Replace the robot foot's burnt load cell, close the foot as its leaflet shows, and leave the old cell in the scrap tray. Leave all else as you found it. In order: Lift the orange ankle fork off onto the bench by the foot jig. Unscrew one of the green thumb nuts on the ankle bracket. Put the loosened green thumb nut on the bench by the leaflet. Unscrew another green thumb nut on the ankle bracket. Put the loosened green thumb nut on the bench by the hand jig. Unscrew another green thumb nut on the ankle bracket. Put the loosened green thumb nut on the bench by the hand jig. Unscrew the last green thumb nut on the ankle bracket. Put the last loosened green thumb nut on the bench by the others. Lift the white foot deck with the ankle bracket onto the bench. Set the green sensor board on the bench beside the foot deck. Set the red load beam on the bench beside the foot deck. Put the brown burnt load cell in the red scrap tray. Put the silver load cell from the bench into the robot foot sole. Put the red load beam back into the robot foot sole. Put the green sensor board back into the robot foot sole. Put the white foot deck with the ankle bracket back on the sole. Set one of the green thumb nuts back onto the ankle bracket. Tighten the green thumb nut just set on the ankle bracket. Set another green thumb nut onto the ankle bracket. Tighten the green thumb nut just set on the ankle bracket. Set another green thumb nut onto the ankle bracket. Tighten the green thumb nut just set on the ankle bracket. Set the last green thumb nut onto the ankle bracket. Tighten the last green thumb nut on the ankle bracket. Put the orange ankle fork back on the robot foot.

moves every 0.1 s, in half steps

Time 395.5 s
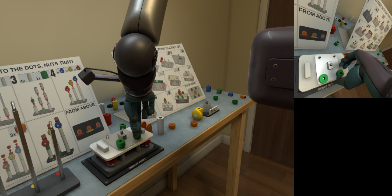C519 R491563372500600500484500599029t515525624i524569625m507569625r490541566l478540559e521434378

R506498494500348500500l501499501e568470535
R506498494500350500500
R506498494500350500500
R508498494500350502500e629498571
R510500494500350502500e653520584
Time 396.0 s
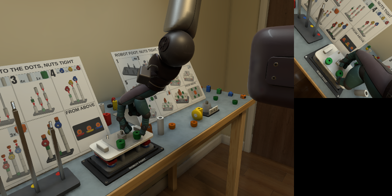C519 R490562371500600499407500536029t515524624i523568625m507569625r490540566l479539560e538429386

R510500494500352500500e677554594
R512500502502356500500
R512500510502360500500m500501501e689640594
R510498516502358502500e653666578
R506496516502356502500
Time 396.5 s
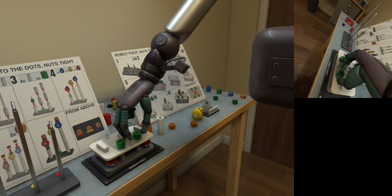C519 R491563370501600501420501441029t515524624i523569625m507569626r490540566l479539560e571447404

R504496512500352502500
R502498506498348502500
R502500502496346500500
R500502500496350498500
R500506498498364498500
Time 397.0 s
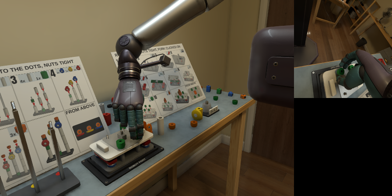C519 R492563371499600501511501401029t515524624i523569625m507569626r490540566l479539560e564467408

R500506498498390498500e396522481
R500504498498430498500
hold
hold
R502500498
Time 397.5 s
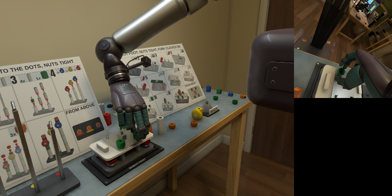C519 R491564371500600500548500412029t515524624i523569625m507569626r490540566l479539560e551470405

hold
hold
hold
Rt500504501i500495500m500494500
hold
Rt500504500i500495500m500494500
